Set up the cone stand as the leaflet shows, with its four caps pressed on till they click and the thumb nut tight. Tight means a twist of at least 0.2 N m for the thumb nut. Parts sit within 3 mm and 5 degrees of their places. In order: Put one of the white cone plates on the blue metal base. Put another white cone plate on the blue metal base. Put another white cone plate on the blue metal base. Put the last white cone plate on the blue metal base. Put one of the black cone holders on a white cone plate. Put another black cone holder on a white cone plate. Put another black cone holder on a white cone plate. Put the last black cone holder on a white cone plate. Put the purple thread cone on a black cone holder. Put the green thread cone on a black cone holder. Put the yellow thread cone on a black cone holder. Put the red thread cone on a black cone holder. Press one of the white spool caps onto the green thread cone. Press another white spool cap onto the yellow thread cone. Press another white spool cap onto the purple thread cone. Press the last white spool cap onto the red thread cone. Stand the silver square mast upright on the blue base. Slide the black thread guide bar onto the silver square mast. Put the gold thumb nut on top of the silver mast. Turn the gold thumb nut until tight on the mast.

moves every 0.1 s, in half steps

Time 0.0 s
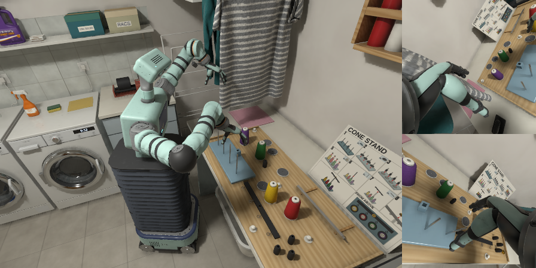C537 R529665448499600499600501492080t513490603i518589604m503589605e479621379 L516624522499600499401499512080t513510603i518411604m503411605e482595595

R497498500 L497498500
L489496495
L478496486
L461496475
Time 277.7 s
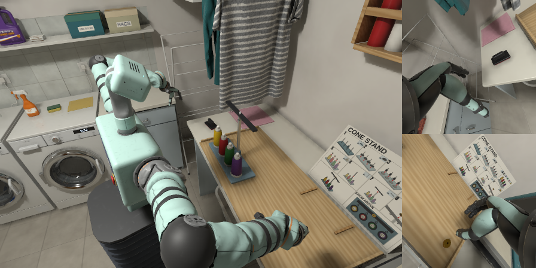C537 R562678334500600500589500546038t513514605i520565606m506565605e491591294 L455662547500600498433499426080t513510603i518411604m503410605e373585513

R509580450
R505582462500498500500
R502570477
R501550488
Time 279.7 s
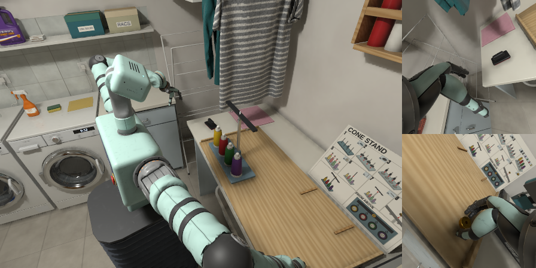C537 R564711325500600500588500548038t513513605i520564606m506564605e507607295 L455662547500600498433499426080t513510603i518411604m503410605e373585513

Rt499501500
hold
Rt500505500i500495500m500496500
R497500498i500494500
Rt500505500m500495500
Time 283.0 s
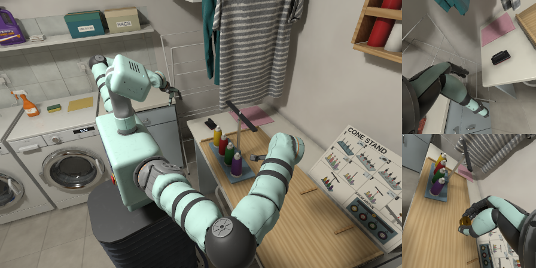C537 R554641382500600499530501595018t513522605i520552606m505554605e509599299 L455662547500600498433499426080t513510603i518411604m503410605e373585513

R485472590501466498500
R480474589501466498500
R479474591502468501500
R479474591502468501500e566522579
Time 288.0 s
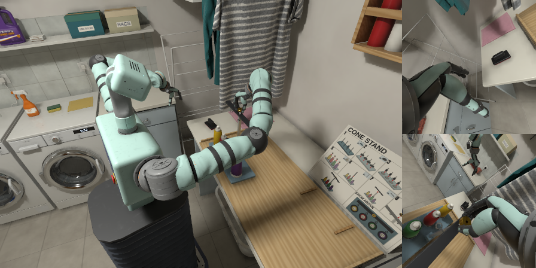C537 R541635470501600500445500584018t514522605i521551606m505553605e538614387 L455662548500600498433499426080t513510603i518411604m503410605e373585513

R497502498t501518494i497489496m500494498
R500502497
R500504497
hold
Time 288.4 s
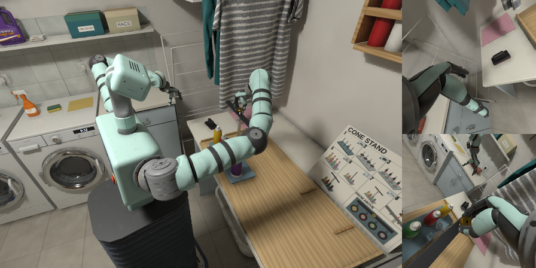C537 R541635470501600501445500584018t513522604i521551606m505553605e538614387 L455662548500600498433499426080t513510603i518411604m503410605e373585513

hold
R500502497500508500500
R501500498500516500500
R501500498500520500500
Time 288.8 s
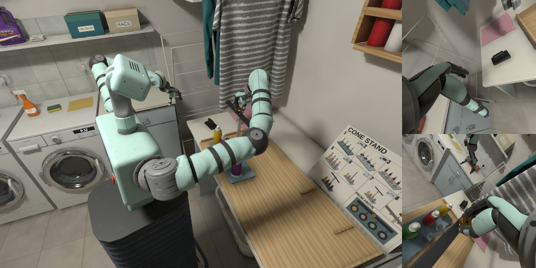C537 R541635470501600501450500587018t513522604i521551605m505553605e538614386 L455662548500600498433498426080t513510603i518411604m503410605e373585513

R500502497500522500500
R498502496500522500500
R498502496500522500500e506488482
R500502497499522502500
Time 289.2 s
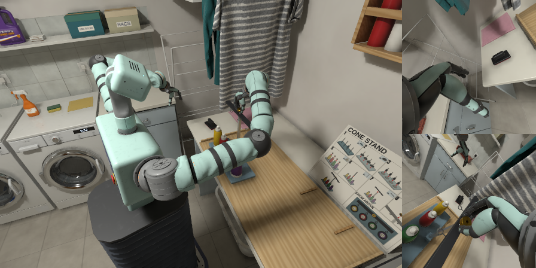C537 R540635470501600500465500594018t513522604i521551605m505553605e539612382 L455662548500600498433499426080t513510603i518411604m503410605e373585513

R500500497499518502500 L500496497
R500500497500510500500
hold
hold
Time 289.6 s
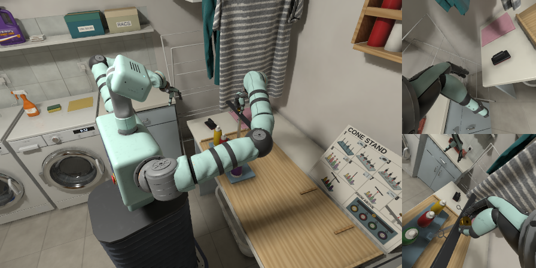C537 R540635470501600500473500596018t512522604i521551605m505553605e540611381 L455662548500600498433499426080t513510603i518411604m503410605e373585512

R500498497
R500494497
R500492497
R501492498
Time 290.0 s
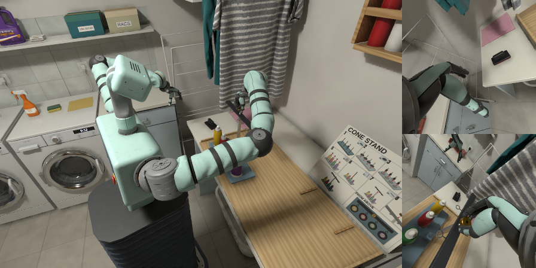C537 R540635470500600500473500596018t512522604i521551606m505554605e540611381 L455662548500600498433498426080t513510603i518411604m503410605e373585512

hold
hold
R498498496
hold
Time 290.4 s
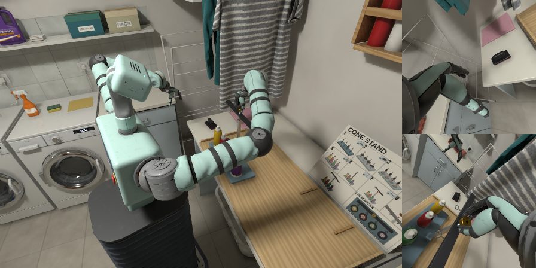C537 R540634471501600500473500596018t512522604i521551605m505554605e540611381 L455662548500600498433499426080t513510603i518411604m503410605e373585512

hold
hold
R500498497
R500500497
R500502497
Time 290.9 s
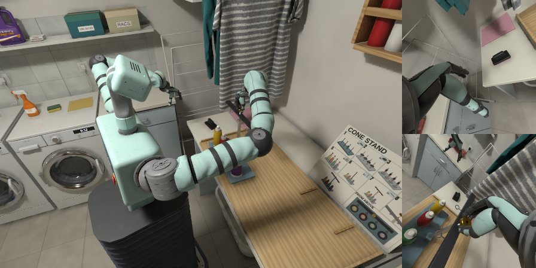C537 R541635471500600500473500596018t512522604i521551606m505554605e540611381 L455662548500600498433498426080t513510603i518411604m503410605e373585512

R501502496
R501502496
Rt503518495i497489496
R498498496
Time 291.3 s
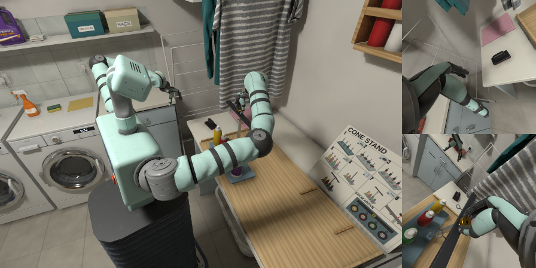C537 R541636471500600500473500596018t513522604i520551606m505554605e540611381 L455662548500600498433498426080t513510603i518411604m503410605e373585512

hold
hold
R500502497
R498506496
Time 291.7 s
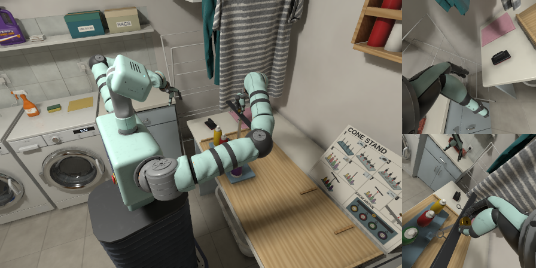C537 R541637471500600500473500596018t513522604i520551606m505554605e540612381 L455662548500600498433499426080t513510603i518411604m503410605e373585512

R498504496
R500502497
hold
hold
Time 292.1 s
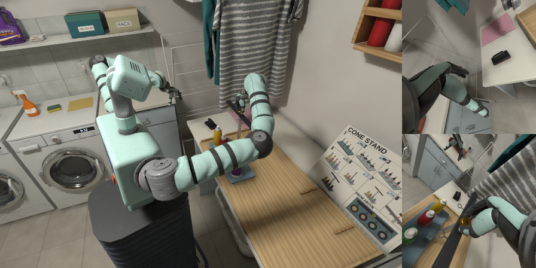C537 R541637471500600500473500596018t513522604i520551606m505554605e540612381 L455662548500600498433499426080t513510603i518411604m503410605e373585512

R498498496500516500500
R498500496500534500500t503517495i498490496
R499498494500556500500
R501498496500574500500t503516496i498490497
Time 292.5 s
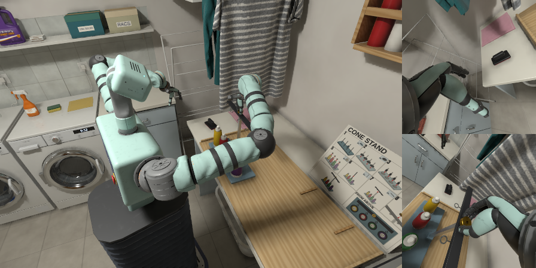C537 R540638471500600499499501600018t513522604i520551605m505554605e540609378 L455662548500600498433498426080t513510603i518411604m503410605e373585512

R498498496500584500500
R496498495500590500500t502516496m500494498
R498498496500594500500
R497498498500594500500
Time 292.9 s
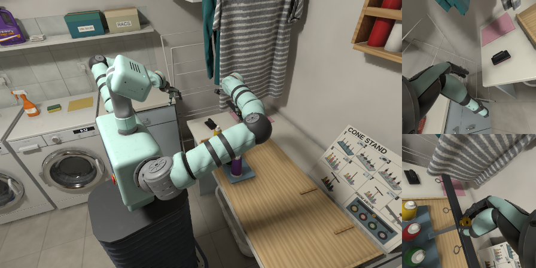C537 R539637471499600499568501573018t512522605i520551606m505554605e536596379 L455662548500600498433499426080t513510603i518411604m503410605e373585512

R497498498500594500500
R497498498498594499500
R497498498498592499500
R497498498498594499500
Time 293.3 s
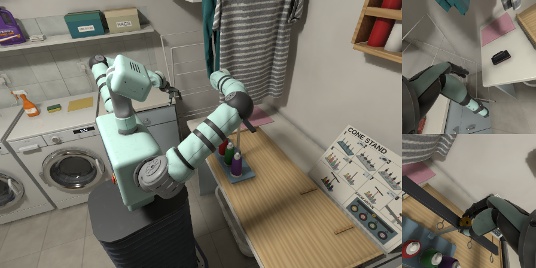C537 R539637473499600500599501510018t512521605i520551606m505554605e525584392 L455662548500600498433498426080t513510603i518411604m503410605e373585512

R497498498498594499500
R496498499500590500500
R496498499500574500500
R497498498499556502500
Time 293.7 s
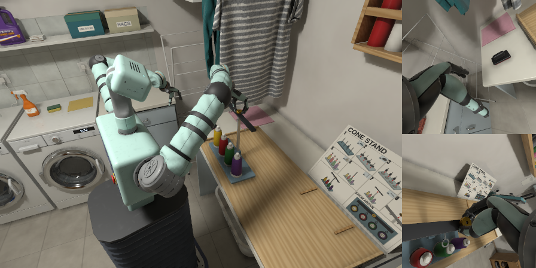C537 R539637474499600500587501450018t512521605i520551606m505554605e510583408 L455662548500600498433498426080t513510603i518411604m503410605e373585512

R497498498499530502500
R497498498500508500500
hold
R496498495500500500500
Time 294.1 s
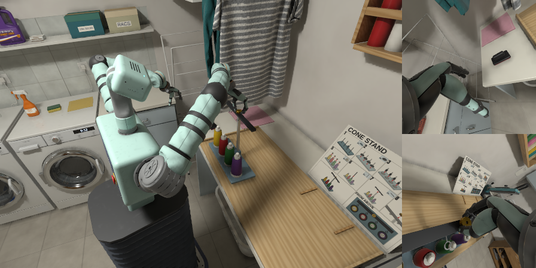C537 R539637474499600500582501443018t512521605i520551606m505554605e507584412 L455662547500600498433498426080t513510603i518411604m503410605e373585512

R498498496
hold
Rt503512497i499493498m500496499
R500496497500496500500t501504499i500498499m500499499
R501494496500490500500t500499500i500501500m500501500
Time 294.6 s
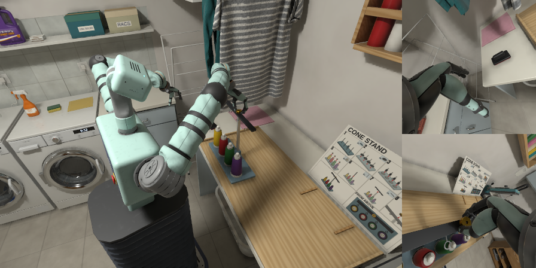C537 R539637474499600500583501444019t512521605i520552606m505554606e507584412 L455662548500600498433498426080t513510603i518411604m503410605e373585512

R501494496500472500500t500499500m500501500
R501496496500450500500t500498500i499502500m500502500
R501496496502428501500t500498500i500502500m500502500
R501496496502410501500t500495500i500507500m500505500
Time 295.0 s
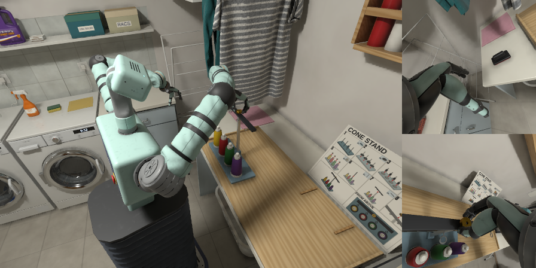C537 R539637474499600499597501478024t512519605i520554606m505556605e515581403 L455662548500600498433498426080t513510603i518411604m503410605e373585512

R499496494502402501500i500509500m500506500e579524421
R500496497502400501500t500498500
R500498497502400501500i500503500
R500500497502400501500t500501500
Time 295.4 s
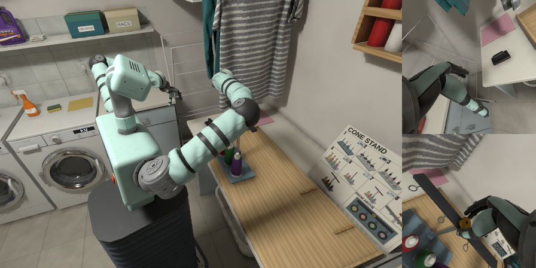C537 R538637473499600499590501543034t512515605i520562606m505562605e531589386 L455662547500600498433499426080t513510603i518411604m503410605e373585512

R500498497502402501500
R501498496502402501500
R501498496502400501500
R501498496502400501500
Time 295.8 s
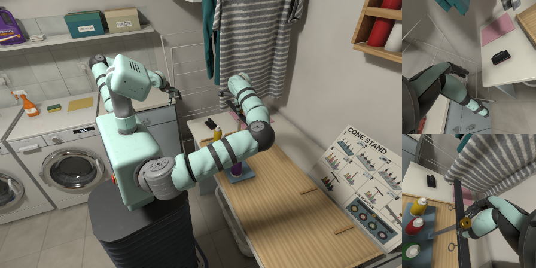C537 R539637471501600499527501596033t512516605i520562606m505562605e539604377 L455662548500600498433499426080t513510603i518411604m503410605e373585512

R502498497500400500500
R501500498499402502500
R498500499500400503500
R498498499502404501500
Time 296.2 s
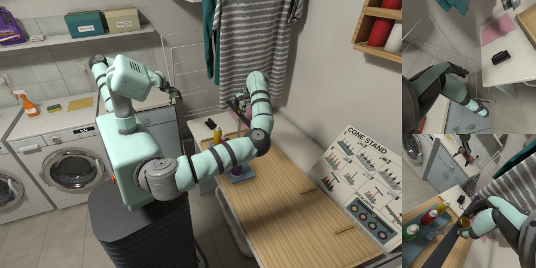C537 R541637471501600500452500588033t512516605i520562606m505562605e538614386 L455662548500600498433499426080t513510603i518411604m503410605e373585512

R497498498500420500500
R495498497500440500500e460496570
R498498496500468500500
R498498496500490497500
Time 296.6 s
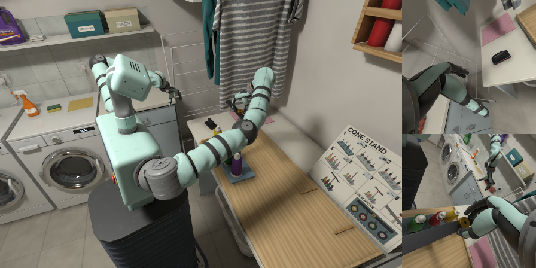C537 R541637471500600501418499557033t512516605i520562606m505562605e532613399 L455662548500600498433498426080t513510603i518411604m503410605e373585512

hold
hold
hold
hold
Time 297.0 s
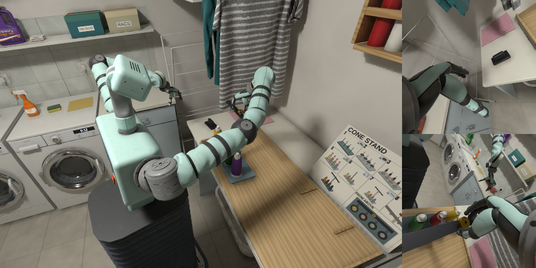C537 R542637471501600501418500557033t512516605i520562606m505562605e531613399 L455662547500600498433499426080t513510603i518411604m503410605e373585512

Rt500506500i500493500m500495500
hold
Rt500506500i500492500m500494500
Rt500506500i500492500m500494500
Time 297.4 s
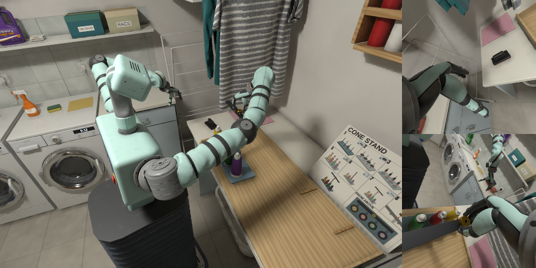C537 R541637471501600501418500557024t513521605i520556606m505558606e531613399 L455662548500600498433498426080t513510603i518411604m503410605e373585512

Rt500500499i500497499m500494500
Rm500494500
R498498496500508500500t501506498i500494498m500499499
R499496494500522500500t501513497i499492498m500498498
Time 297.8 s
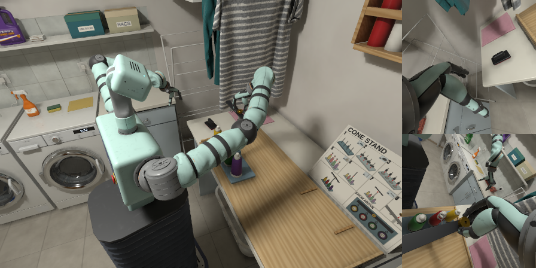C537 R541637471501600501419500559021t512519604i520553605m505553606e532614398 L455662548500600498433498426080t513510603i518411604m503410605e373585512

R500496493500544500500t501516497m500498498
R499496494500566500500t502514497m500496498
R499496494502582501500t503514497i499492498
R498496496502596501500t504515497i498491498m499494498
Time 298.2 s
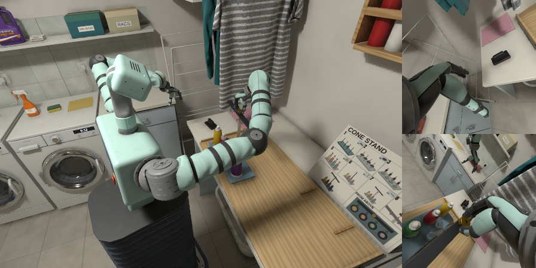C537 R541637471501600500455501589019t511522604i521553606m506554605e539615386 L455662547500600498433498426080t513510603i518411604m503410605e373585512

R498496496502604501500t504516496i498490497m499493497
R498496499502606501500
R498496499500606500500e491442491
R498496496500608500500
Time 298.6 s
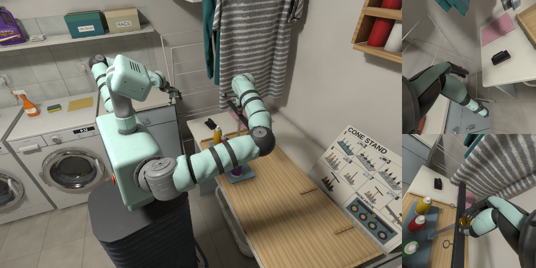C537 R539637471500600499523501597018t511522605i521552606m505553605e540605378 L455662547500600498433499426080t513510603i518411604m503410605e373585512

R498496496500608500500
R500496497501608498500
R500498497501608498500
R500496497498608499500
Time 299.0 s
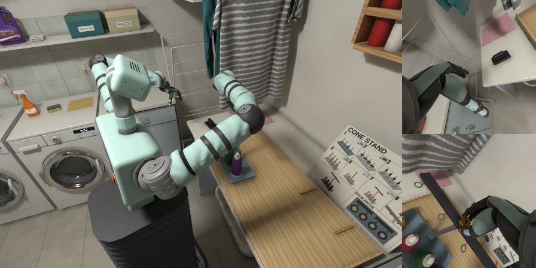C537 R539637473498600500592501540018t512522605i521552606m505553605e531590388 L455662548500600498433499426080t513510603i518411604m503410605e373585512

R500496497498608499500
R500496497498606499500
R500496497497596498500
R498496499498578496500
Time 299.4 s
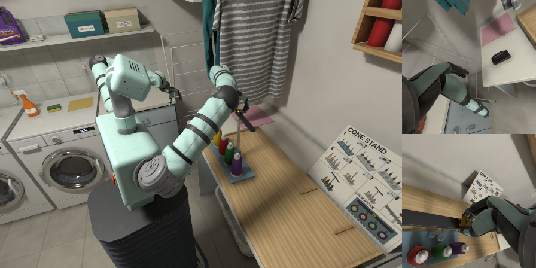C537 R539637474498600500593502463018t512522605i521552606m505553605e514584406 L455662548500600498433499426080t513510603i518411604m503410605e373585513

R497496498500550497500
Ri498490497m500495498
R499496494500504500500
hold
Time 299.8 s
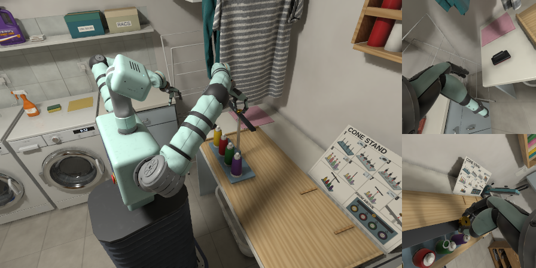C537 R540637474499600500583501444018t512522605i521553606m505553605e509585412 L455662548500600498433498426080t513510603i518411604m503410605e373585512

hold
hold
R498496499500496500500t502508499i499495499m500498500
R500498497500490500500t500499500i500501500m500501500
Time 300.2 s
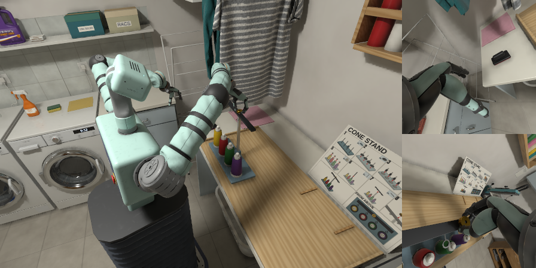C537 R540637474499600500583501444018t512522605i521553606m505553605e509586412 L455662548500600498433498426080t513510603i518411604m503410605e373585512

R499498494500474500500
R499498494500452500500t500499500i500502500m500502500
R501498496500428500500t500498500i500502500m500502500
R501496496502410501500t500497500i500503500m500504500
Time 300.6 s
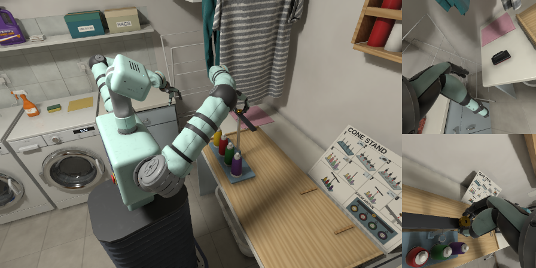C537 R539637474500600499597500477023t512520605i521555606m505556605e517583403 L455662548500600498433498426080t513510603i518411604m503410605e373585512

R499496494502402501500t500494499i499509499m500507500e580532419
R498496496502400501500t500497499i499507499m500505500
R500498497502400501500i499504499
R500498497502400501500
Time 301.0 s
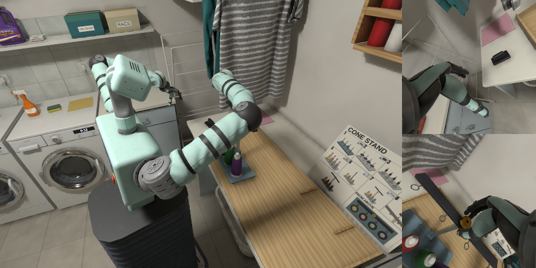C537 R538637473500600499586501551033t512516604i520562605m505561605e533592386 L455662547500600498433499426080t513510603i518411604m503410605e373585512

R500498497502400501500
R500498497502402501500t501500500m501501500
R502498497502402501500
R502500497500400500500
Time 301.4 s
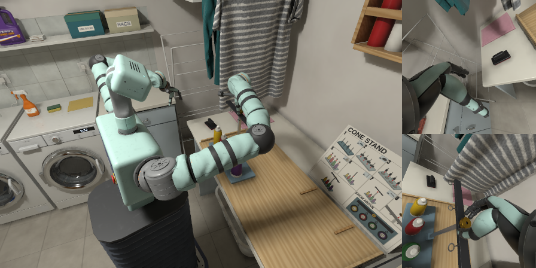C537 R539637471501600499536501593033t512516604i520562605m505562605e540607378 L455662548500600498433499426080t513510603i518411604m503410605e373585512

R500500497500400500500
R500498497500400503500
R500498497500400503500
R498498499500404500500
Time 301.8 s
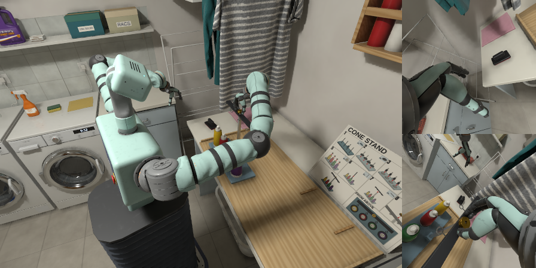C537 R541637471500600500452500588034t513516604i520562605m506562605e538615387 L455662548500600498433499426080t513510603i518411604m503410605e373585512

R497498498501420498500
R497498498500440500500
R498496496498468499500
R497496493500490497500
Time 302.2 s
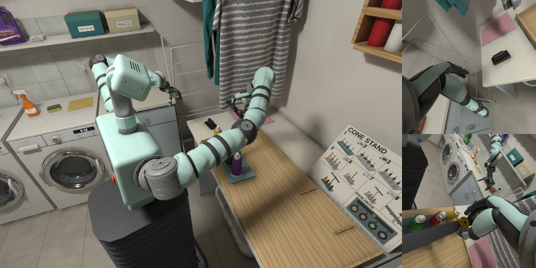C537 R541637471500600501418499557034t513516604i520562605m506562605e531613399 L455662548500600498433498426080t513510603i518411604m503410605e373585512

hold
hold
R500498497
hold
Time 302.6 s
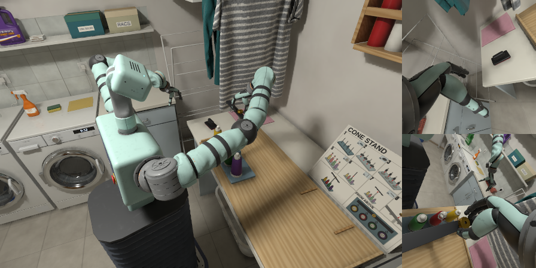C537 R542637471501600501418500557034t513516604i520562605m506562605e531613399 L455662547500600498433499426080t513510603i518411604m503410605e373585512

Rt500504500i500496500m500495500
hold
Rt500504500i500495500m500495500
Rt500504500i500496500m500495500
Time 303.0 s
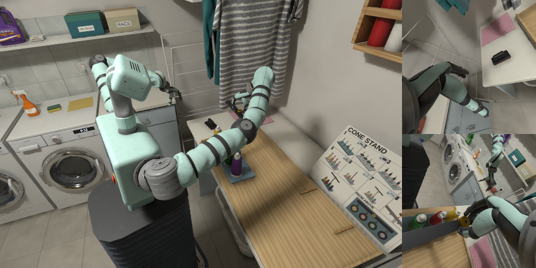C537 R541637471501600501418500557026t513519604i520558605m506558605e531613399 L455662548500600498433498426080t513510603i518411604m503410605e373585512

Ri500496500m500495500
Rt500503500i500495500m500495500
Rt500498500i500495500m499500500
Rt500503500i500499500m499499500
Rt500509498i499498499m500497498
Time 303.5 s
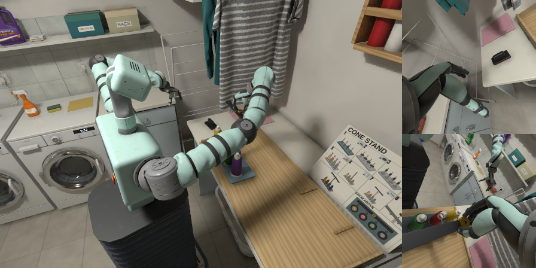C537 R541637471501600501418500557022t513520605i520554606m505554605e531613399 L455662548500600498433499426080t513510603i518411604m503410605e373585512

Rt501512497m500496498
R498498496500508500500t501508498
R498498496500524500500t501508499i500496499
R501496496500544500500m500495499
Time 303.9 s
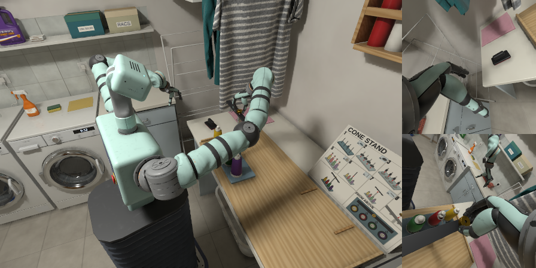C537 R541637471501600500426501567020t513522604i520555605m505554605e533614397 L455662548500600498433498426080t513510603i518411604m503410605e373585512

R501496496500564500500t501509498
R499498494502582501500t501511497i499495498m500495498e532512434
R499498494502598501500t502512496m499494497
R498496496502604501500
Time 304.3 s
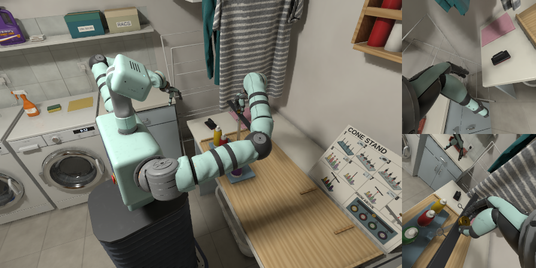C537 R540637471501600499483501599019t512522604i520554605m505554605e540615383 L455662547500600498433499426080t513510603i518411604m503410605e373585512

R497496498502606501500t502512497i499495499
R497496498502606501500
R497496498500606500500
R500496497500608500500
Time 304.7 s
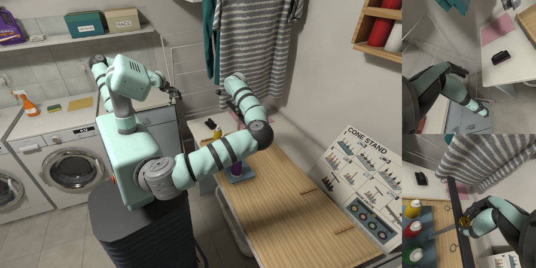C537 R539637472499600499552501586019t513522604i520555605m505553605e538602379 L455662547500600498433499426080t513510603i518411604m503410605e373585512

R500496497501608498500
R500496497500606497500
R501496496498608499500
R501496496498608499500
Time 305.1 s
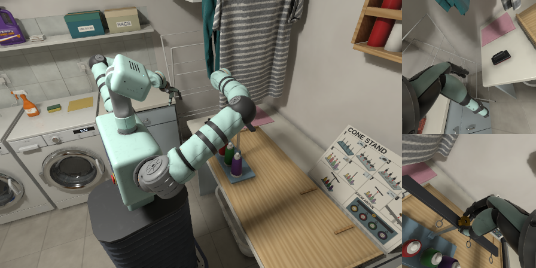C537 R539637473498600500599502510019t513522604i520555605m505553604e527588392 L455662548500600498433499426080t513510603i518411604m503410605e373585513

R500496497498608499500
R498496499498598499500
R498494499500576497500
R497494498500548497500
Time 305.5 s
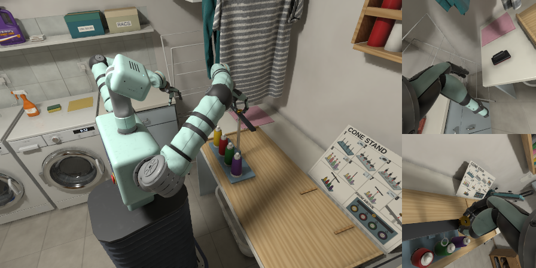C537 R540637475499600500585501448019t513522604i520555605m505553604e512585409 L455662548500600498433498426080t513510603i518411604m503410605e373585513

R498496496498522499500
hold
Ri499494498m500495499
hold
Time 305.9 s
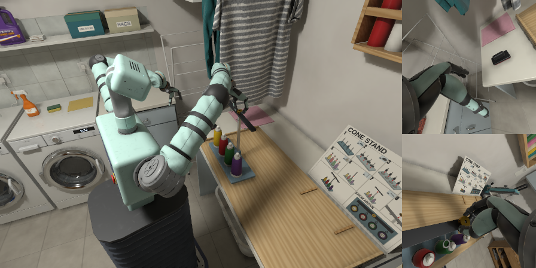C537 R540637474499600500582501443019t513522604i520555605m505554605e509586412 L455662547500600498433499426080t513510603i518411604m503410605e373585513

hold
R500496497500496500500t501509498i499495499m500496499
R500498497500490500500t500503500i500498500m500499500
R498498496502472501500t500499500i500501500m500501500
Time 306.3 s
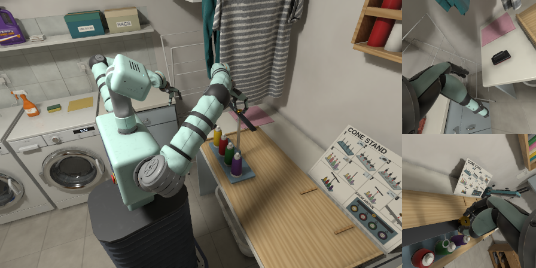C537 R540637475499600499584500446020t513522604i520555605m505554605e510586411 L455662548500600498433498426080t513510603i518411604m503410605e373585513

R499498494502452501500t500499500i500501500
R499498494500428500500t500498500i500502500m500502500e559502441
R499498494500410500500t500498500i500503500m500503500
R501498496502402501500t500496500i500505500m500507500
